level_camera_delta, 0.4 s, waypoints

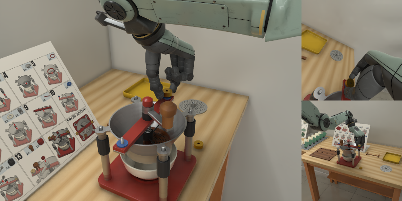R 33 294 566, 0 100 0, 74 0 67, 12, tips 20 34 148, 20 79 150, 8 52 89, -13 48 79. Base. Camera 482, -1 50 87, 100 2 0

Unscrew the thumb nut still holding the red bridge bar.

R500500500500475500488t500510497i502490497m500500497r500500497
